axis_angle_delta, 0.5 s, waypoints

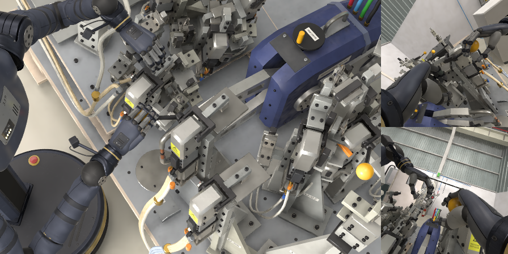R 444 138 702, 27 85 -46, 41 33 85, 35, tips 16 27 125, 21 75 126, 4 79 126, -13 79 122, -28 90 109. L 436 284 729, 35 -20 -92, -79 46 -40, 35, tips 15 -22 125, 21 -72 125, 4 -72 125, -12 -73 122, -28 -75 109. Camera 694 -549 2157, -6 42 -91, 98 19 2

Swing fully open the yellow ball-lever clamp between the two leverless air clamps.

right position: 0.3 0.4 -3.0; rotation: 0.84 -0.55 0.00 11.3; gripper: 2.8; thumb: -0.1 0.7 0.0; index: 0.0 -0.1 0.0; middle: 0.0 0.0 0.0; ring: 0.0 0.0 0.0; little: 0.0 0.0 0.0
left position: 0.1 0.0 0.0; rotation: 0.11 0.97 0.21 0.1; thumb: 0.0 0.0 0.0; index: 0.0 0.0 -0.1; middle: 0.0 0.0 0.0; ring: 0.0 0.0 0.0; little: 0.0 0.0 0.0
